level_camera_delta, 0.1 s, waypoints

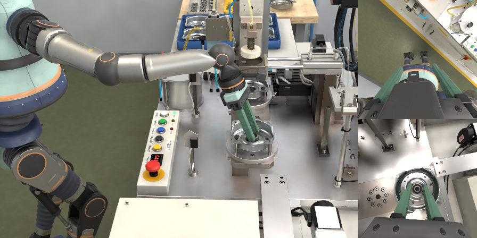R 154 795 1113, 35 92 -17, -39 -2 -92, 29. L -370 545 1667, 0 100 0, 64 0 -77, 80. Camera 926, -3 55 83, 100 5 0

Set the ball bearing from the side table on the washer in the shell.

R500501500500500500471 L500500500
